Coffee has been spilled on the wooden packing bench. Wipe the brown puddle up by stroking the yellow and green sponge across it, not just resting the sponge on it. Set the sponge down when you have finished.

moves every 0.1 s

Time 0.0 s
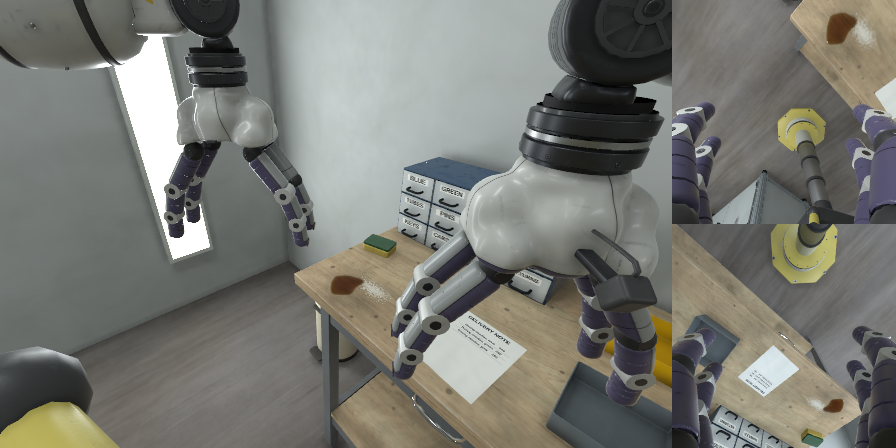C529 R548578314501600500401501514202t529383735i529616735m471616735r471384735e648516256 L455569377501600501599499487201t529617735i529383734m471383734r471617734e345493337

Lt500499500i500501500m500501500r500499500
L506503506502501499500t500488500i500512500m500512500r500488500
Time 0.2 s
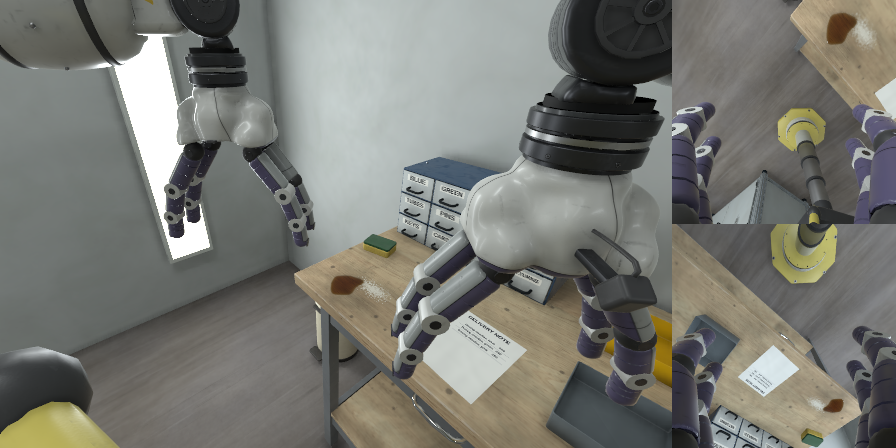C529 R548578314501600500401501514202t529383735i529616735m471616735r471384735e648516256 L455569377501600501599499487201t529616735i529384735m471384735r471616735e345493337

L516508516504503498500t500488500i500512500m500512500r500488500
L527514526507505498500t500490500i500511500m500511500r500489500
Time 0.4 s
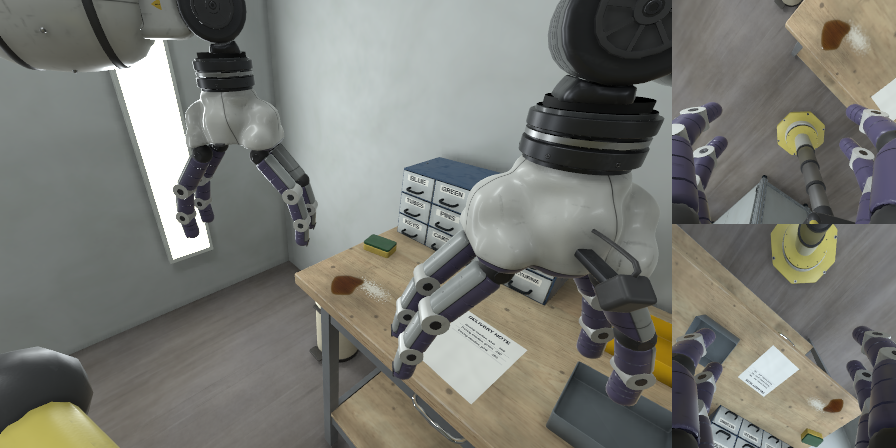C529 R548578314501600500401501514202t529383735i529616735m471616735r471384735e649516256 L459571382503600504599498485184t529605735i529395735m471395735r471605735e346493338

L534518533508505497500t500494500i500511500m500511500r500489500
L536519536510506496500t500495500i500511500m500511500r500489500
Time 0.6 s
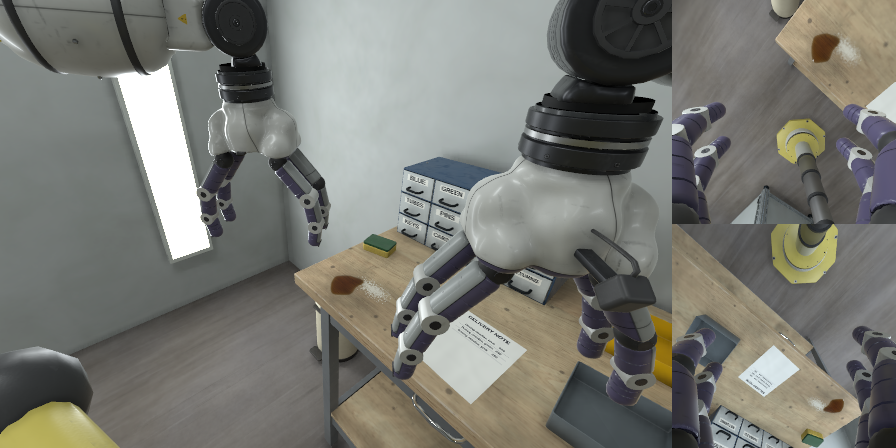C529 R548578313501600500401501514202t529383735i529616735m471616735r471384735e648516256 L466575389504600509598498481174t529601735i529402735m471402735r471598735e352491341

L533518537510506495500t500495500i500511500m500511500r500489500e515504515
L531518537511506494500t500493500i500511500m500511500r500489500
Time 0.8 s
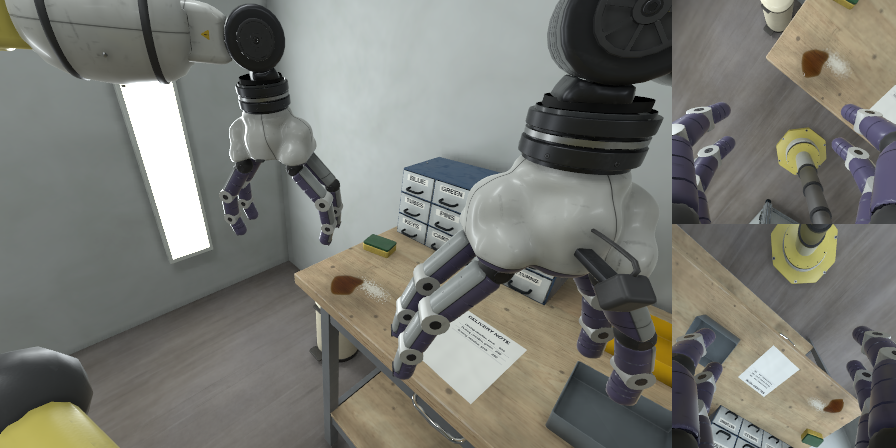C529 R548578314501600500401501514202t529383735i529616735m471616735r471384735e648516256 L473579396506599515597497476164t529598735i529408735m471408735r471592735e357490344

L530517536512506494500t500492500i500511500m500511500r500489500
L531517537513507493500t500492500i500511500m500511500r500489500
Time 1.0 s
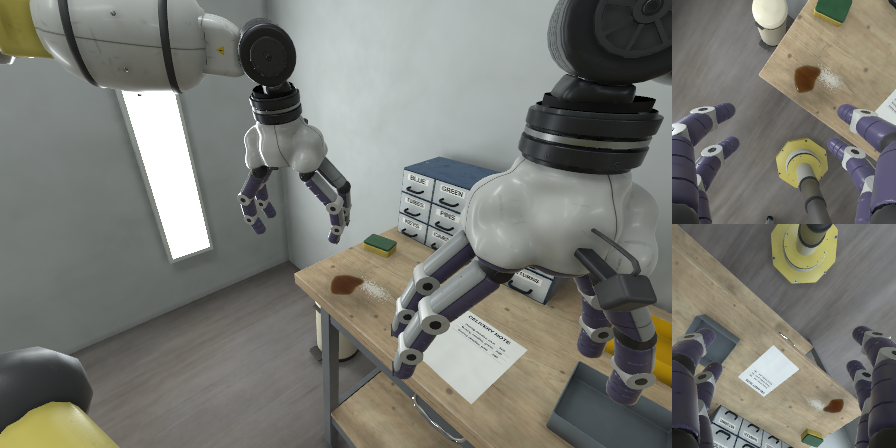C529 R548578313501600500401501514202t529383735i529616735m471616735r471384735e648516256 L480582404510597521596496472150t529592735i529416735m471416735r471584735e361491347

L532517536513508493500t500492500i500511500m500511500r500489500
L531518537513508493500t500491500i500510500m500510500r500490500e507510513
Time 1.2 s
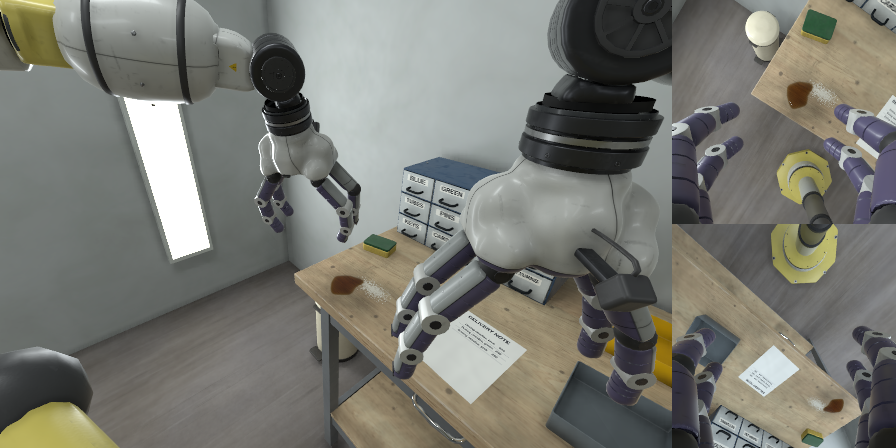C529 R548578314501600500401501514202t529383735i529616735m471616735r471384735e648516256 L487586412515595528594495466138t529587735i529422735m471422735r471578735e364492350

L531519537513508493500t500491500i500505500m500505500r500495500e506511513
L531521537513507493500t500491500i500503500m500503500r500497500e508511514
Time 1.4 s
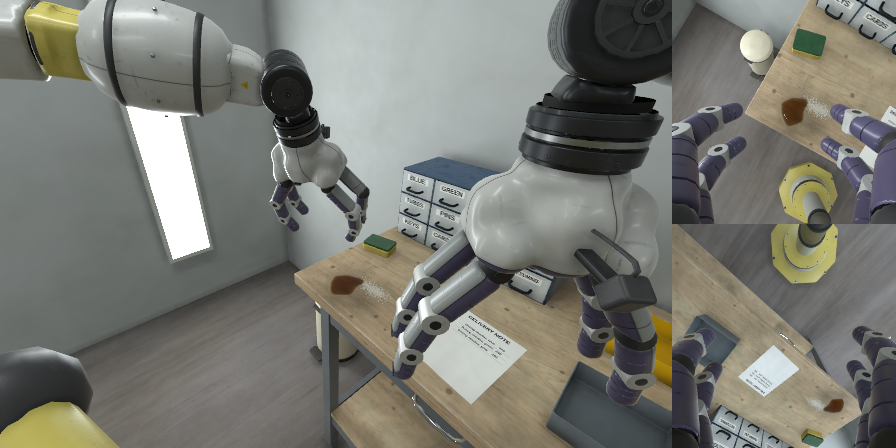C529 R548578313501600500401501514202t529383735i529616735m471616735r471384735e648516256 L491589418518593533592495462130t529582735i529426735m471426735r471574735e367493353

L532523536512507493500t500496500i500501500m500501500r500499500e513511515
L533524537511506494500t500496500i500512500m500512500r500488500e516511516
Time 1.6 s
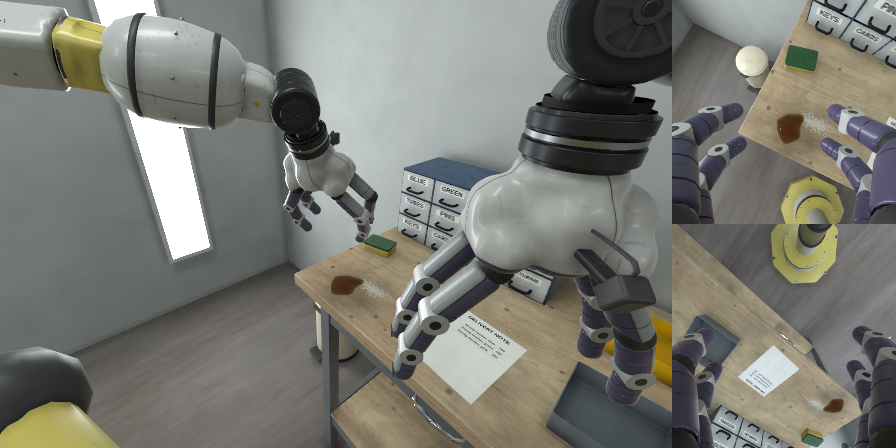C529 R548578314501600500401501514202t529383735i529616735m471616735r471384735e648516256 L498594426523589538590495457125t529577735i529426735m471426735r471574735e371495356

L533525538510506494500t500496500i500501500m500501500r500499500e520512517
L532523537510505495500t500494500i500506500m500506500r500494500e520512517
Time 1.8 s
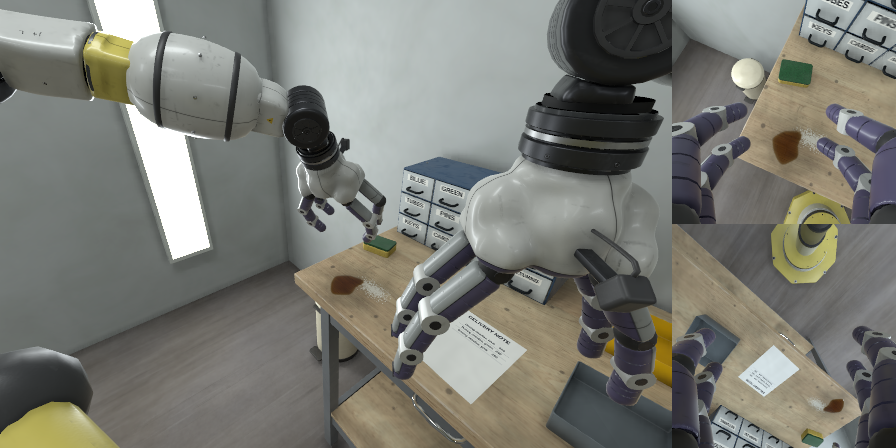C529 R548578313501600500401501514202t529383735i529616735m471616735r471384735e648516256 L507600436528586543588496452117t529574735i529431735m471431735r471569735e376497360

L530522536510505495500t500497500i500495500m500495500r500505500
L529523536510505495500
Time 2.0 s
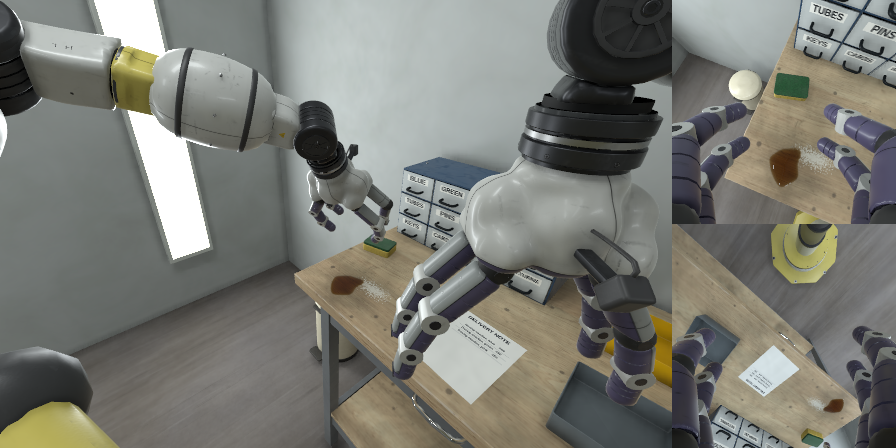C529 R548578314501600500401501514202t529383735i529616735m471616735r471384735e648516256 L514604443531583547586496449116t529572735i529430735m471430735r471570735e382500364

L527526537510506494500
L527527535510506494500
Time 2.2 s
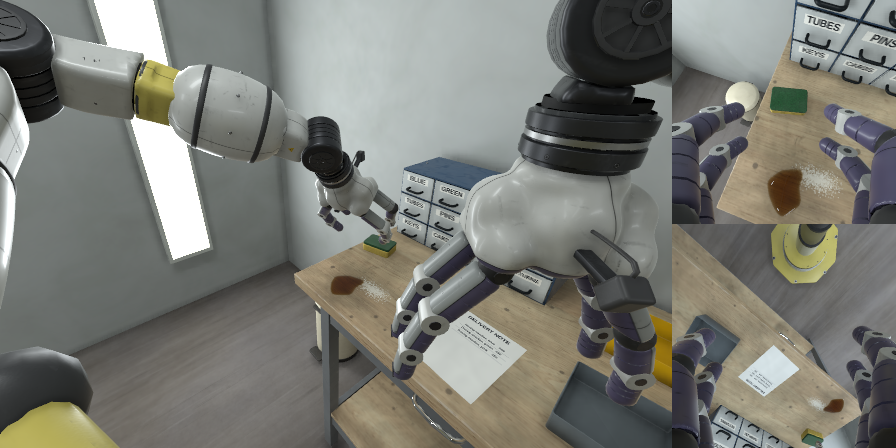C529 R548579314501600500401501514202t529383735i529616735m471616735r471384735e648516256 L520610451535579550584497446119t529572735i529428735m471428735r471572735e387502367

L528526533510506495500e518521517
L527521529509505495500
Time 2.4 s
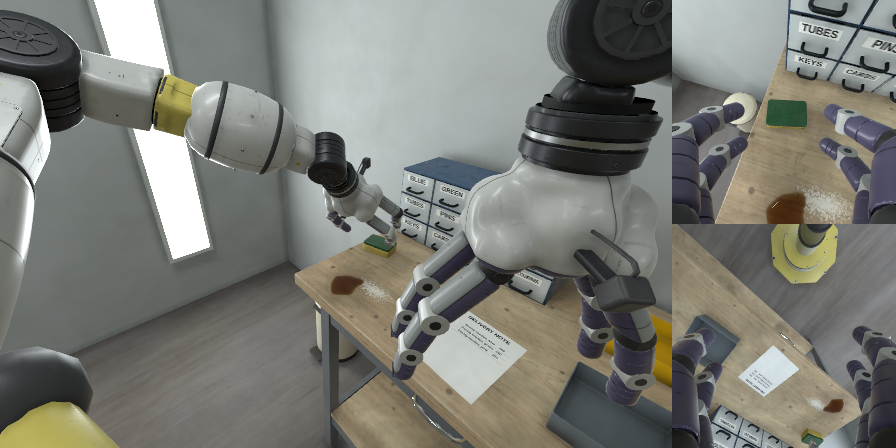C529 R548578313501600500401501514202t529383735i529616735m471616735r471384735e648516256 L525614456538576552582498443119t529572735i529428735m471428735r471572735e392506370

L522517524508504496500
L512510515506503497500
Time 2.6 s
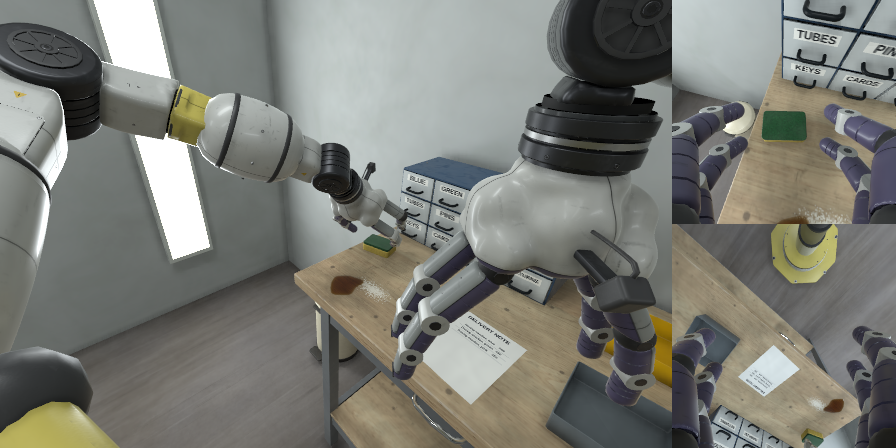C529 R548579313501600500401501514202t529383735i529616735m471616735r471384735e648516256 L530618462542572555580499440119t529572735i529428735m471428735r471572735e396510373

L504504506
hold
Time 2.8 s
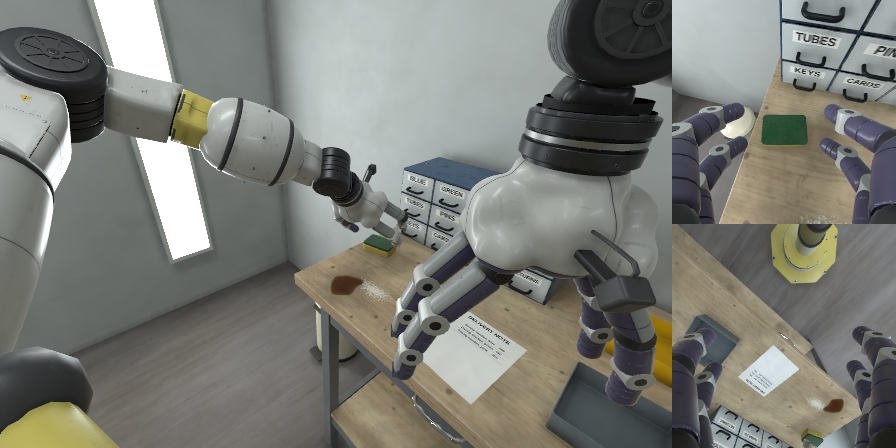C529 R548579314501600500401501514202t529383735i529616735m471616735r471384735e648516256 L531619463543571556580499439119t529572735i529428735m471428735r471572735e397511374

hold
hold
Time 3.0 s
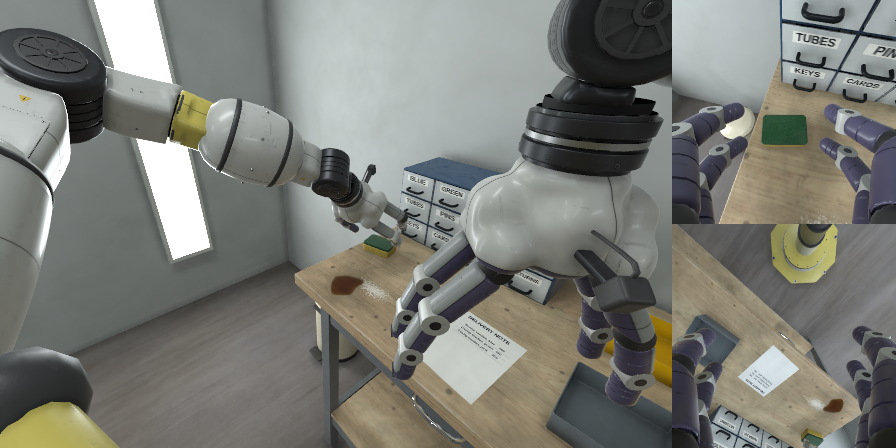C529 R548579314501600500401501514202t529383735i529616735m471616735r471384735e648516256 L531619463543571556580499439119t529572735i529428735m471428735r471572735e396511374

L500500501
L501502502
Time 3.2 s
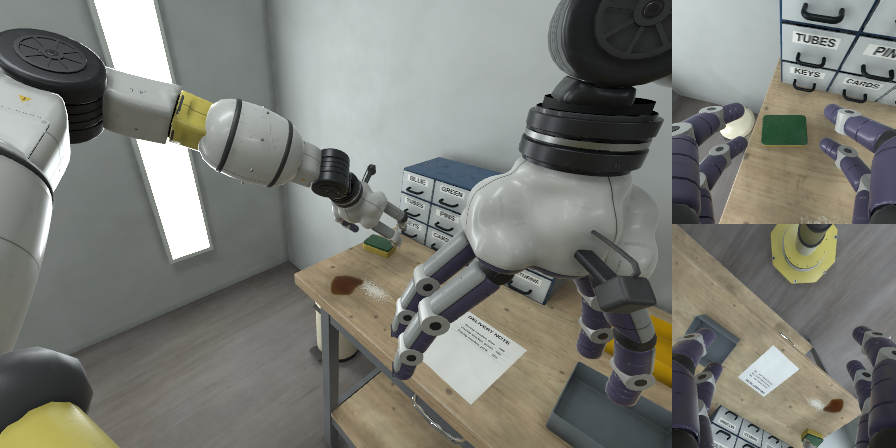C529 R548579314501600500401501514202t529383735i529616735m471616735r471384735e648517256 L531619463543570556580499439119t529572735i529428735m471428735r471572735e396511374

L505510506
L510520509
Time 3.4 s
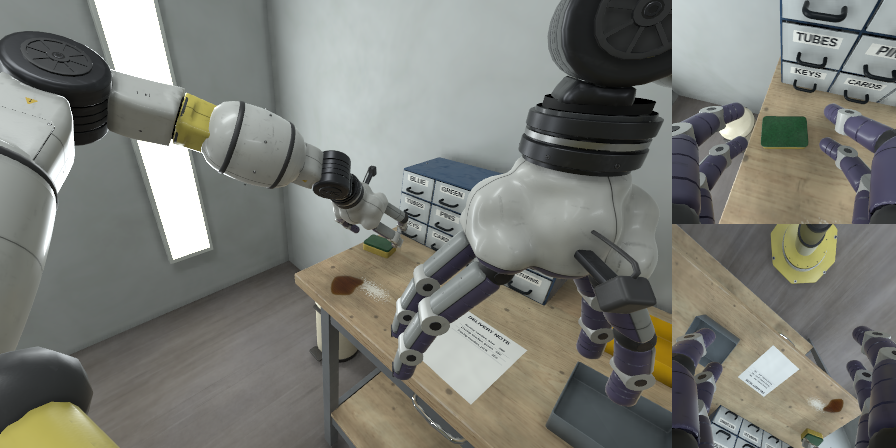C529 R548579314501600500401501514202t529383735i529616735m471616735r471384735e649517256 L532621465543571556580499439119t529572735i529428735m471428735r471572735e397512374

L513527512
L513527513
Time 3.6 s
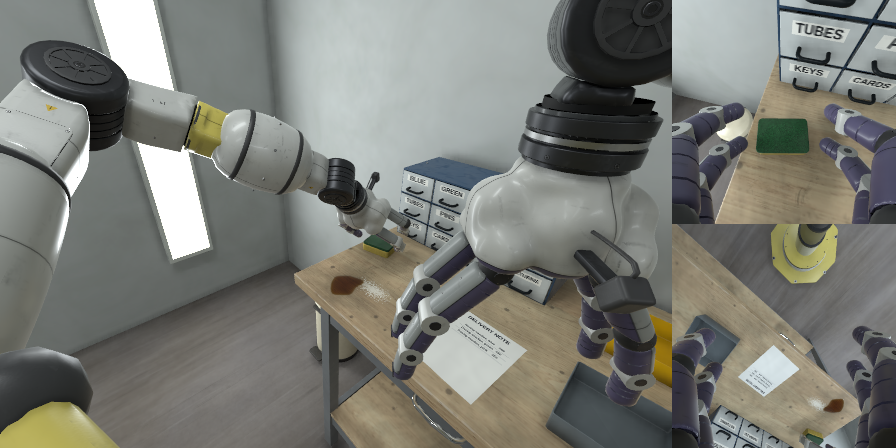C529 R548579313501600500401501514202t529383735i529616735m471616735r471384735e648516256 L535627467543571556580499439119t529572735i529428735m471428735r471572735e401515376

L510522511501501499500
L507515508501501499500
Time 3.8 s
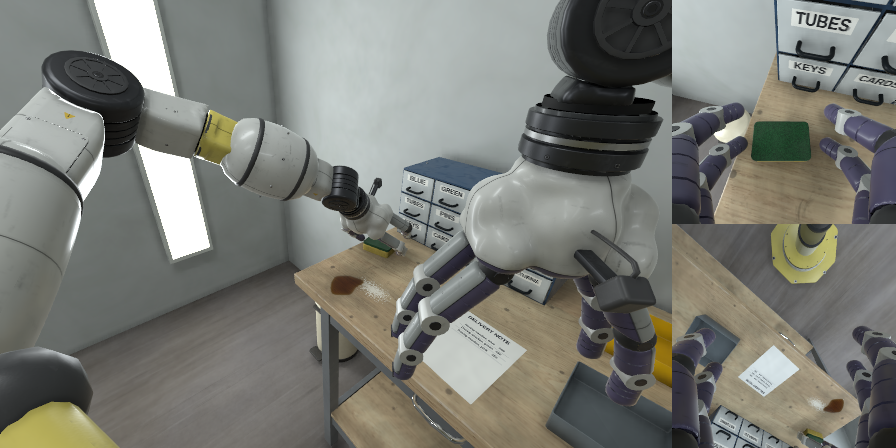C529 R548579314501600500401501514202t529383735i529616735m471616735r471384735e648516256 L537631469544571556579499439119t529572735i529428735m471428735r471572735e405518378

L502507505
hold
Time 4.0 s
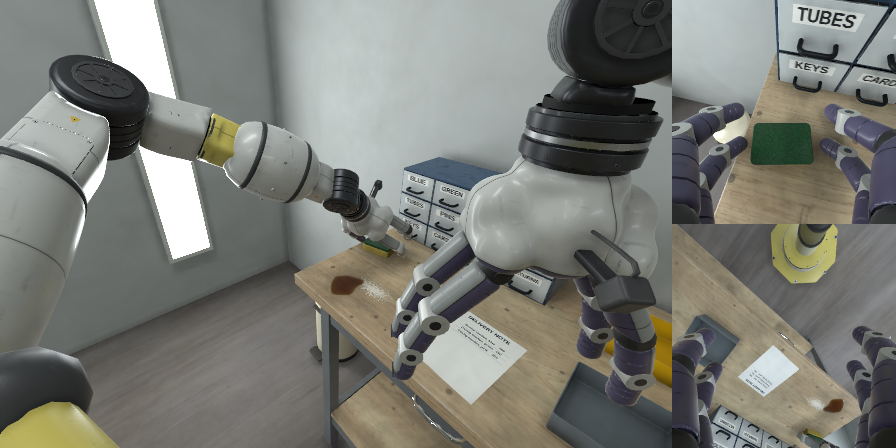C529 R548579314501600500401501514202t529383735i529616735m471616735r471384735e648516256 L538632470544570556579499439119t529572735i529428735m471428735r471572735e406519379

hold
hold
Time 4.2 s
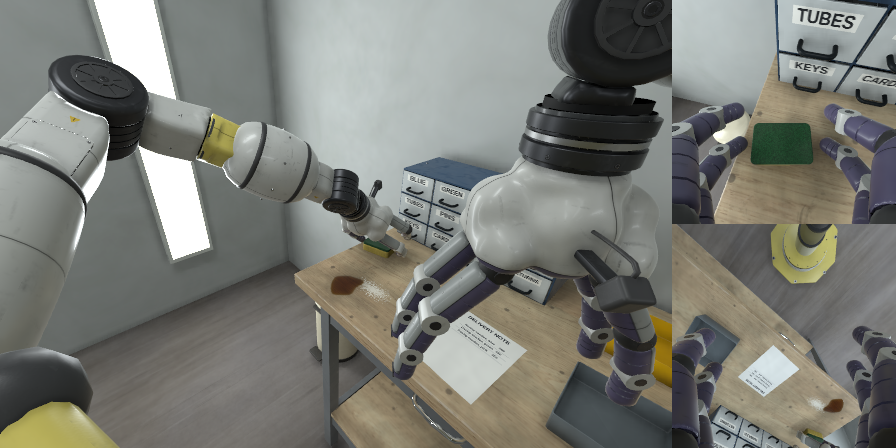C529 R548579314501600500401501514202t529383735i529616735m471616735r471384735e648517256 L537632470544570556579499439119t529572735i529428735m471428735r471572735e406519379

Lt500493500i500507500m500507500r500493500
Lt500489500i500512500m500512500r500488500
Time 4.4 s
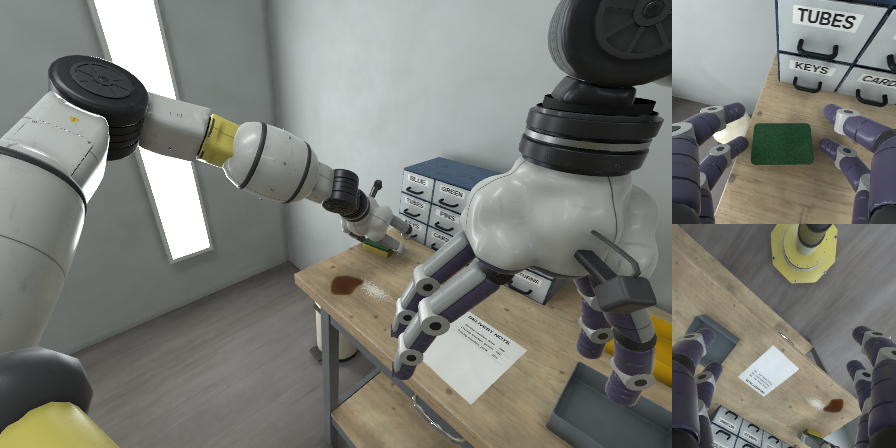C529 R548579314501600500401501514202t529383735i529616735m471616735r471384735e648517256 L537632470544570556579499439116t529571735i529429735m471429735r471571735e406519379

Lt500489500i500512500m500512500r500488500
Lt500488500i500512500m500512500r500488500
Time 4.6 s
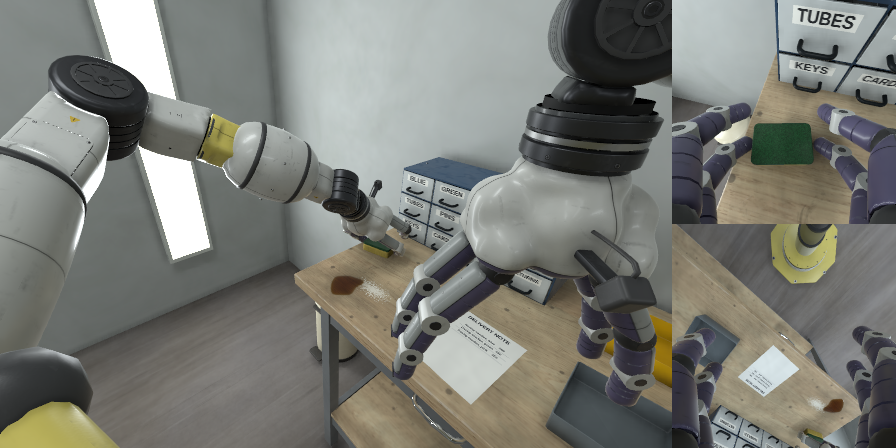C529 R548579314501600500401501514202t529383735i529616735m471616735r471384735e648517256 L537632470544570556579499439096t529561735i529439735m471439735r471561735e406519379

Lt500488500i500512500m500512500r500488500
Lt500498499i500504499m500504499r500496499
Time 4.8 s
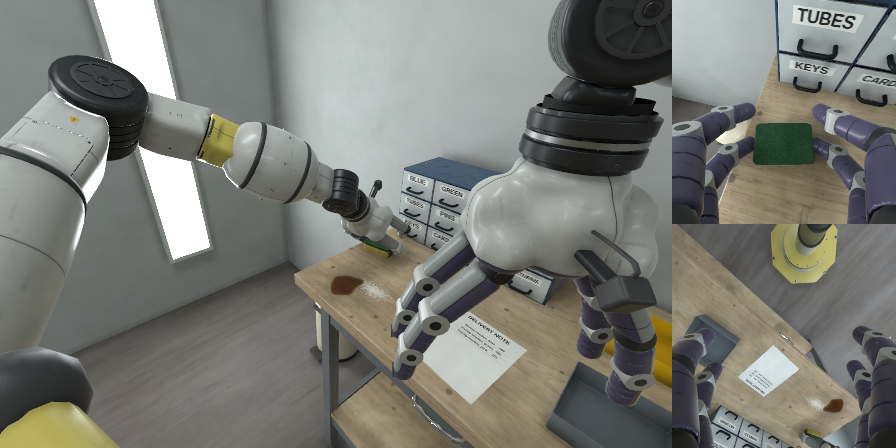C529 R548579314501600500401501514202t529383735i529616735m471616735r471384735e648517256 L537632470544570556579499439080t529553735i529446735m471444735r471556735e406519379

Lt500496499i500507499m500509499r500491499
Lt500497500i500503500m500505500r500495500
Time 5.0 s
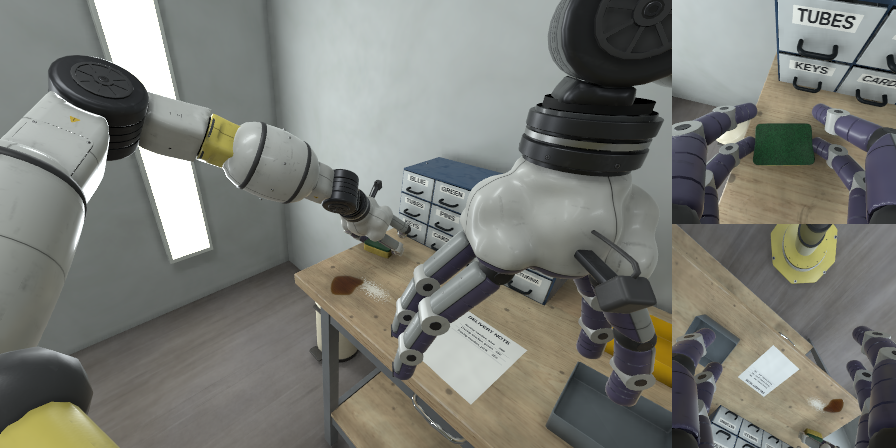C529 R548579314501600500401501514202t529383735i529616735m471616735r471384735e648517256 L537632470544570556579499439078t529553734i529449734m471445735r471554735e406519379

Lm500505500r500495500
Lt500499500i500502500
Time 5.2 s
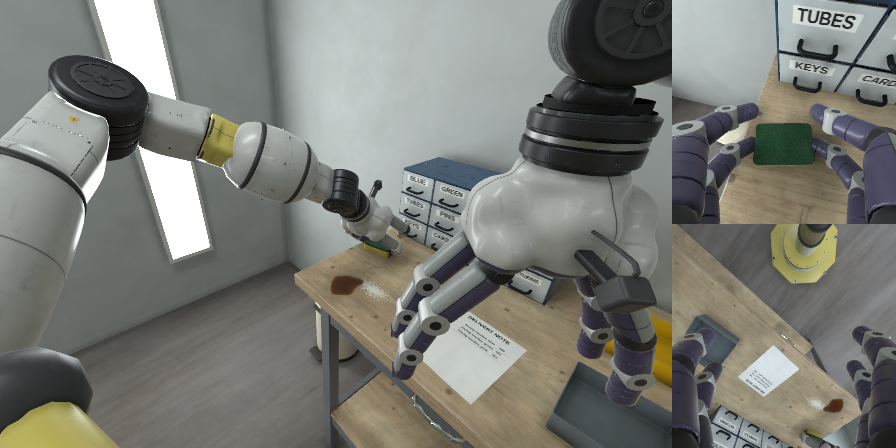C529 R548579314501600500401501514202t529383735i529616735m471616735r471384735e648517256 L537632470544570556579499439074t529550735i529450734m471446735r471554735e406519379

L499497499t500496499i500507499m500509498r500491498
L495487494t500498500i500502500m500503500r500497500e489494496
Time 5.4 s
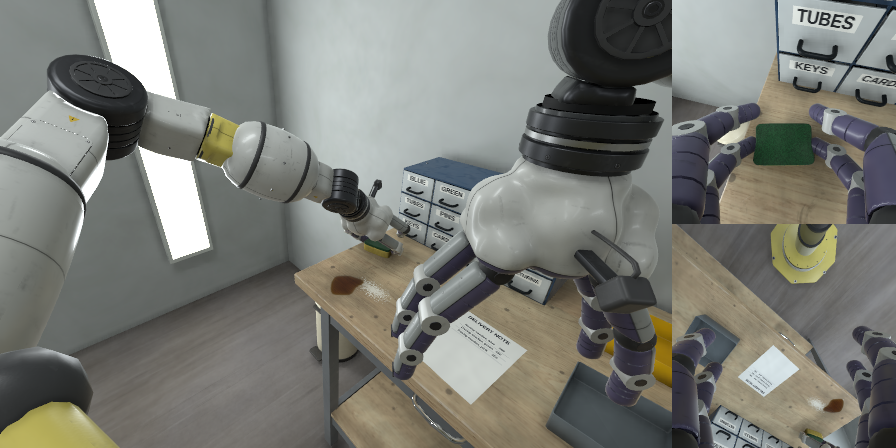C529 R548579314501600500401501514202t529383735i529616735m471616735r471384735e648517256 L537632470544570556579499439071t529549734i529452734m471447735r471553735e406519378

L489478487t500496500i500505500m500507499r500493499e481489493
L480479476t500502500i500496500m500503500r500497500
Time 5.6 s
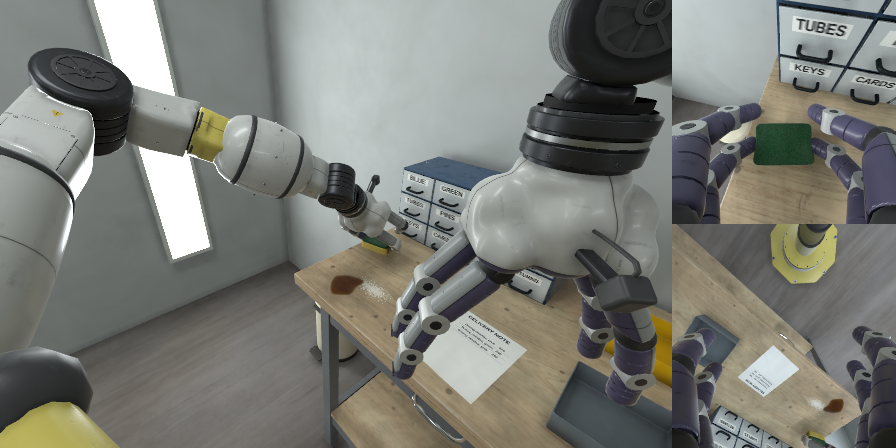C529 R548578313501600500401501514202t529383735i529616735m471616735r471384735e649517256 L534626466544570556579499439066t529547734i529455734m471447735r471552735e402517377

L474486468m500504500r500496500
L470494465m500504500r500496500
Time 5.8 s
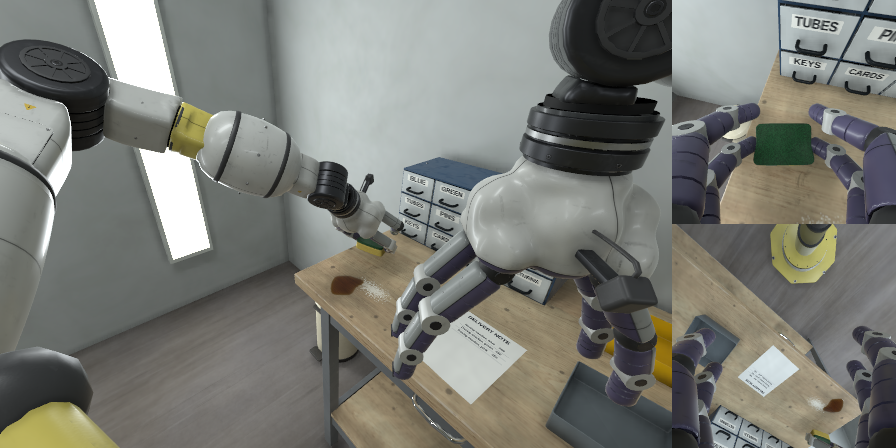C529 R548579314501600500401501514202t529383735i529616735m471616735r471384735e649517256 L529624459544570557579499439072t529549734i529451734m471447735r471553735e395514375

L469497466i500498501m500505500r500495500
L473499470m500506499r500494499
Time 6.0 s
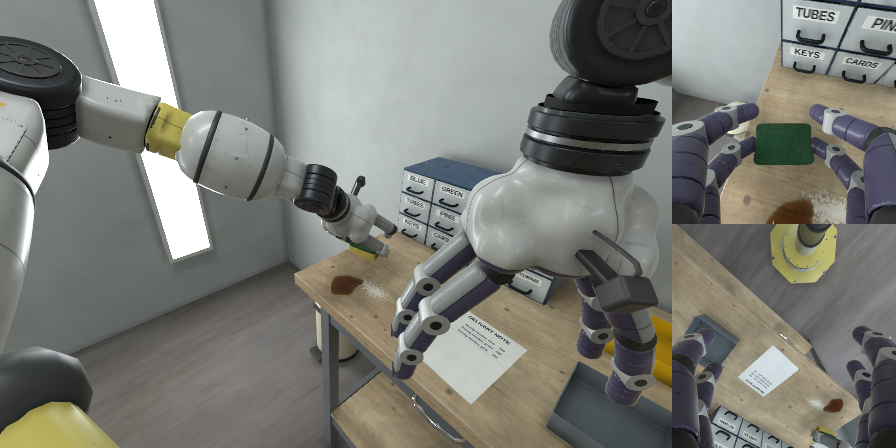C529 R548578314501600500401500514202t529383735i529616735m471616735r471384735e649517256 L522623453545569557579499439074t529550734i529450735m471448735r471552735e387513373

L480499476m500506499r500494499
L489500487i500501500m500506499r500494499
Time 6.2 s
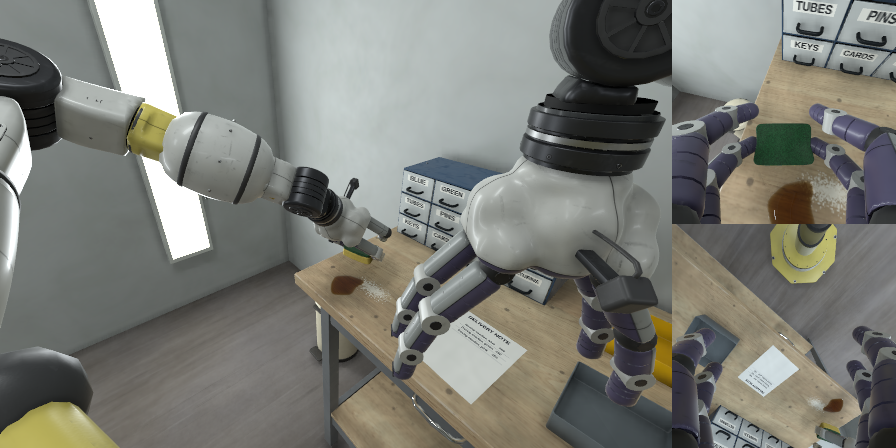C529 R548578313501600501401500514202t529383735i529616735m471616735r471384735e649517256 L519623449545569557579499439074t529550734i529450735m471448735r471552735e381513371

Lm500506499r500494499
Lm500507499r500493499
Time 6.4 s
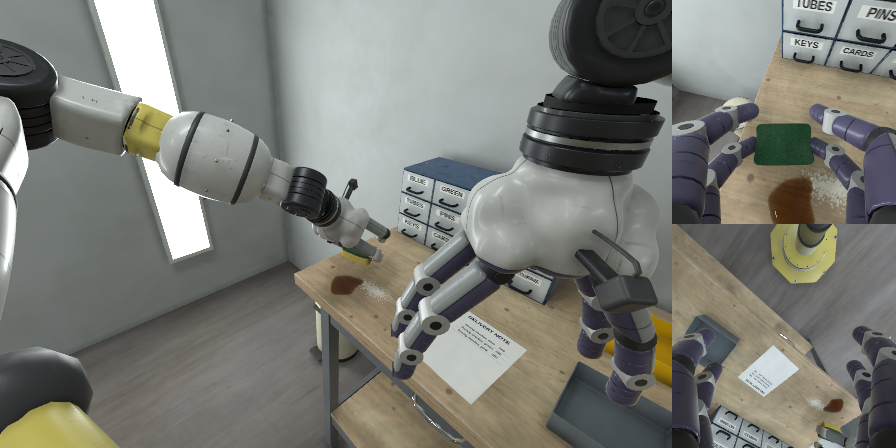C529 R548578313501600500401501514202t529383735i529616735m471616735r471384735e649516256 L518623448545570556579499439074t529550734i529450735m471449735r471551735e380513371

hold
hold
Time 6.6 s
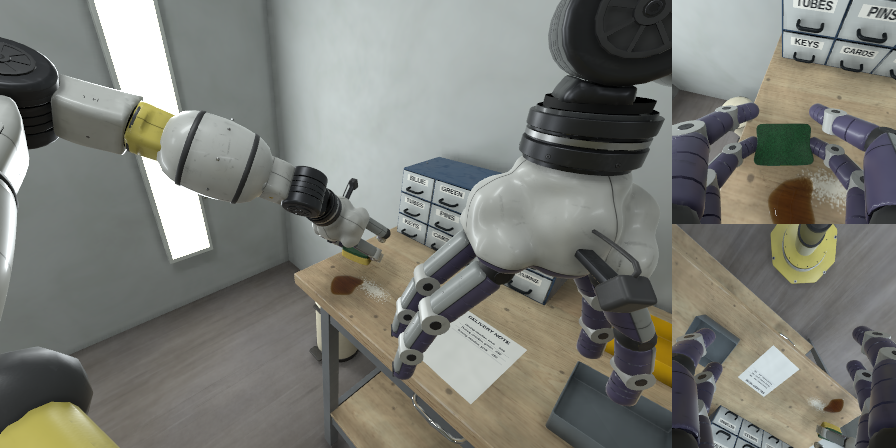C529 R548578313501600500401501514202t529383735i529616735m471616735r471384735e648516256 L518623448544570556579499439074t529550734i529450735m471450735r471550735e380513371

L494509493
L489518486m500506499r500494499
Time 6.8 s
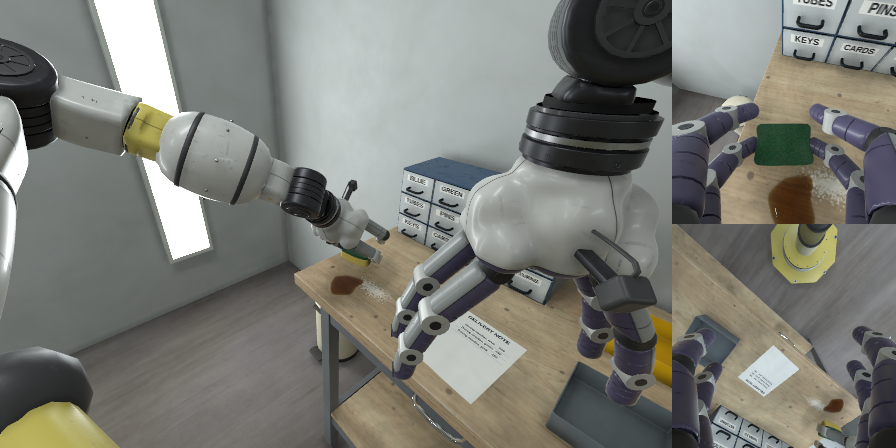C529 R548578314501600500401501514202t529383735i529616735m471616735r471384735e648516256 L518624447544570556579499439074t529550734i529450735m471450735r471550735e379513371

L485523483e483518503
L486520485m500506499
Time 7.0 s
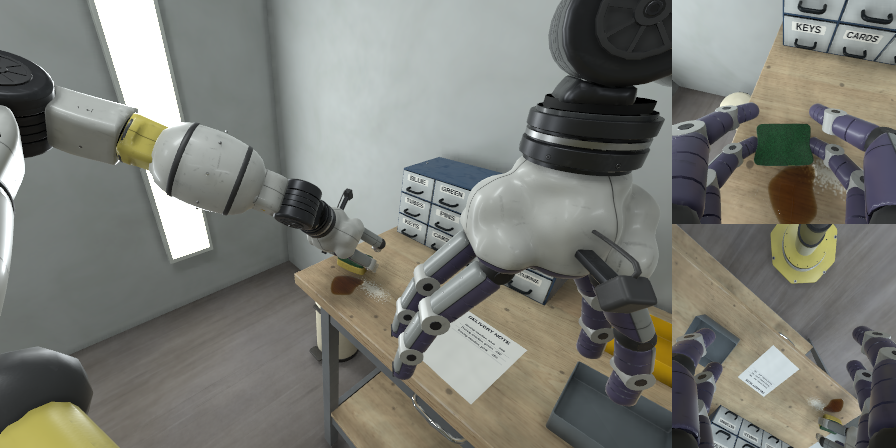C529 R548579314501600500401501514202t529383735i529616735m471616735r471384735e649517256 L514629443544570556579499439074t529550734i529450735m471450735r471550735e376516371

L486515485r500494499
L487509483m500506499
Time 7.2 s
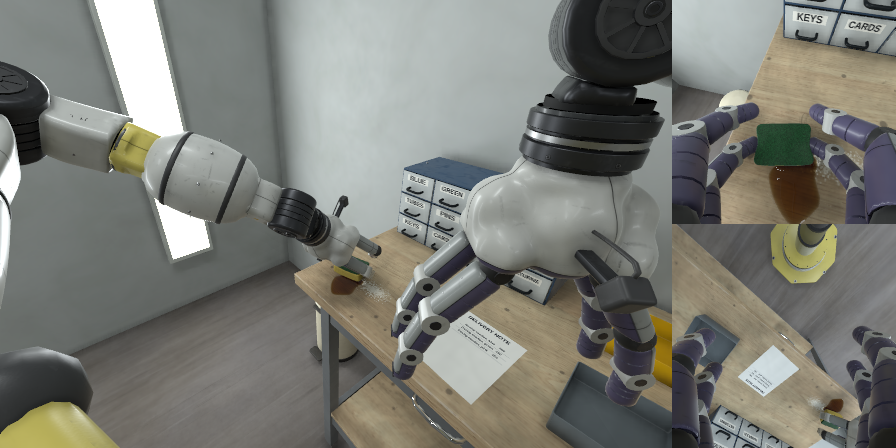C529 R548579313501600500401501514202t529383735i529616735m471616735r471384735e648517256 L511632440544570556579499439074t529550734i529450735m471450735r471550735e373519371

L485504478
L484502473
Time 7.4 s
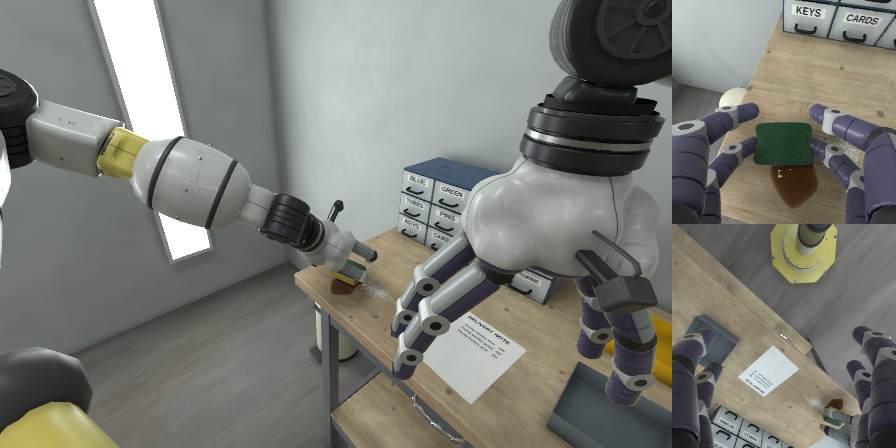C529 R548579313501600500401501514202t529383735i529616735m471616735r471384735e649517256 L509633436544570556579499439074t529550734i529450735m471450735r471550735e369520370

L483501472
L483501472
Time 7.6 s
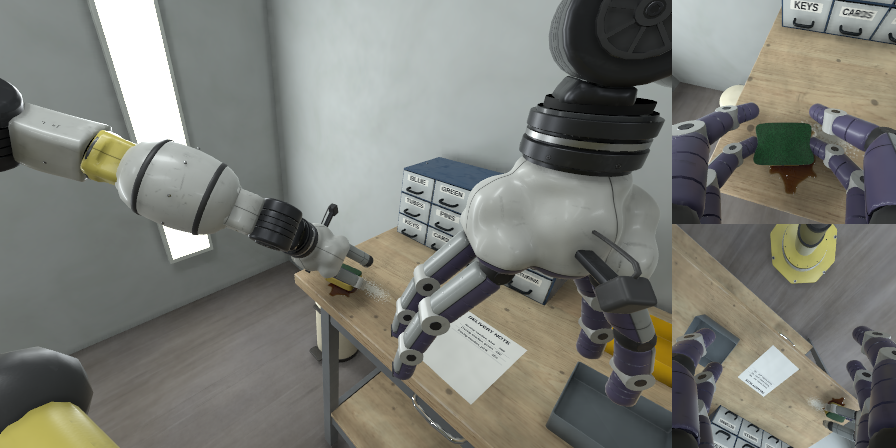C529 R548579314501600500401501514202t529383735i529616735m471616735r471384735e649517256 L505632429545569556579499439074t529550734i529450735m471450735r471550735e364521369

L482500473
L483499475
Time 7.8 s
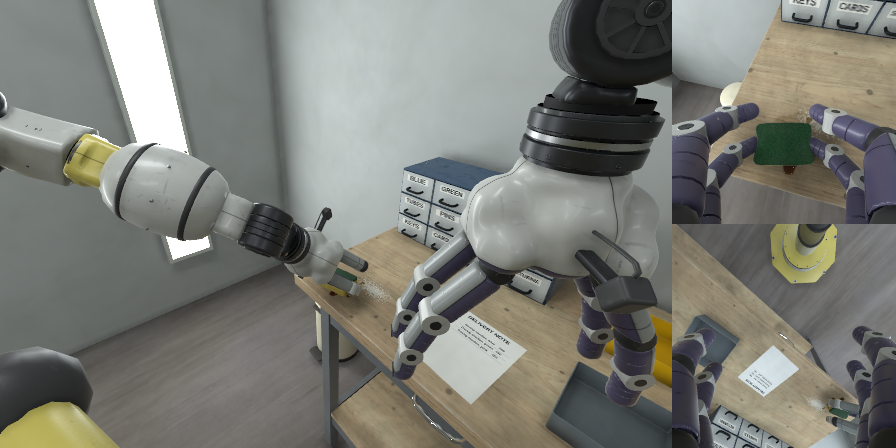C529 R548579314501600500401501514202t529383735i529616735m471616735r471384735e649517256 L501632424545569556579499439074t529550734i529450735m471450735r471550735e360522367

L492500479
L503501485
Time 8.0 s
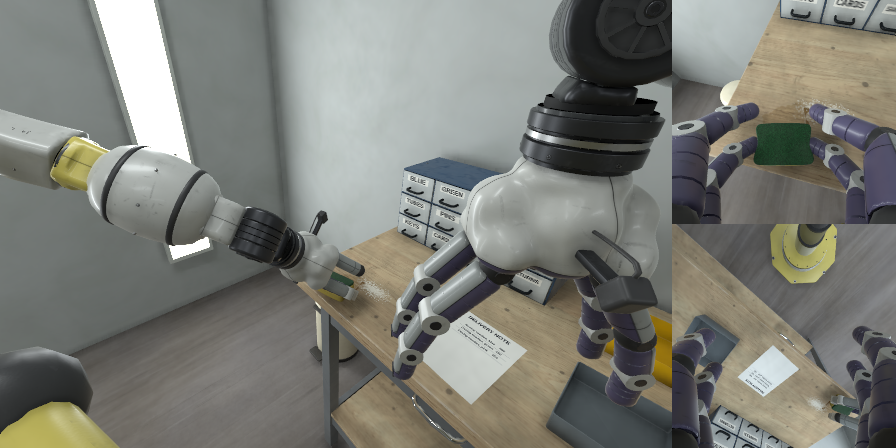C529 R548579314501600500401501514202t529383735i529616735m471616735r471384735e649517256 L499632420545569556579499439074t529550734i529450735m471450735r471550735e356523365

L514502502
L518502517
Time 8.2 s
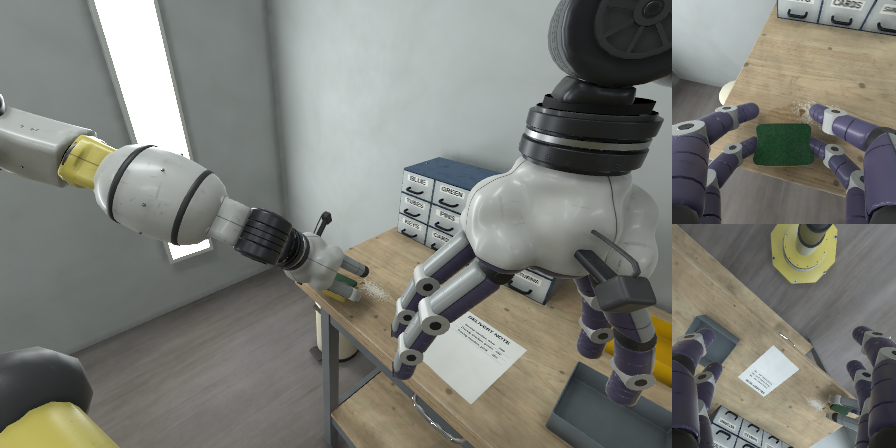C529 R548579314501600500401501514202t529383735i529616735m471616735r471384735e648517256 L503632421544570556579499439074t529550734i529450735m471450735r471550735e359522367

L518502526
L517502526r500494499
